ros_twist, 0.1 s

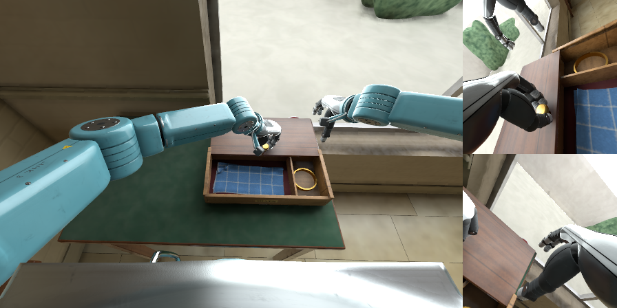R 526 -278 992, 7 0 -100, 100 -1 7, 88, tips 15 -5 124, 21 99 125, 4 99 125. L 495 -116 915, 0 0 -100, -56 83 0, 18, tips 15 -30 124, 21 -62 126, 4 -64 125. Base. Head 0 57. Camera 107 0 1459, 55 0 -83, 0 -100 0

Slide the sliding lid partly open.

right_twist: {linear: {x: 0.041, y: 0.009, z: -0.001}, angular: {x: 0.00, y: 0.00, z: 0.00}}
right_gripper: {position: 0.088}
right_thumb: {thumb_x: 0.000, thumb_y: 0.000, thumb_z: 0.000}
right_index: {index_x: 0.000, index_y: 0.000, index_z: 0.000}
right_middle: {middle_x: 0.000, middle_y: 0.000, middle_z: 0.000}
left_twist: {linear: {x: -0.015, y: 0.002, z: -0.001}, angular: {x: 0.00, y: 0.00, z: 0.00}}
left_gripper: {position: 0.003}
left_thumb: {thumb_x: 0.000, thumb_y: 0.000, thumb_z: 0.000}
left_index: {index_x: 0.000, index_y: 0.000, index_z: 0.000}
left_middle: {middle_x: 0.000, middle_y: 0.000, middle_z: 0.000}
cmd_vel: {linear: {x: 0.000, y: 0.000}, angular: {z: 0.00}}
head: {pan: 0.00, tilt: 0.00}
